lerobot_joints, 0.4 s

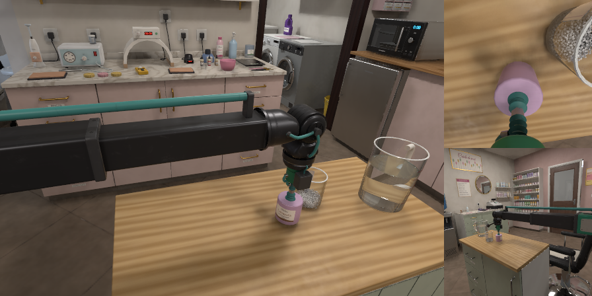R joints 90 90 246 262 0 -90 -90, 58 -989 68, 0 -1 -100, 0 -100 1, 0. Torso joints 555. Camera -364 -667 474, 83 -28 -48, -31 -95 3
{"j1.pos": 89.5, "j2.pos": 90.4, "j3.pos": 245.8, "j4.pos": 262.3, "j5.pos": 0.0, "j6.pos": -90.0, "j7.pos": -89.5, "grip.pos": 0, "t1.pos": 555.0}

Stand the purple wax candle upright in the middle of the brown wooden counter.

{"j1.pos": 89.5, "j2.pos": 89.8, "j3.pos": 246.1, "j4.pos": 262.5, "j5.pos": 0.0, "j6.pos": -89.4, "j7.pos": -89.5, "grip.pos": 0, "t1.pos": 555.0}
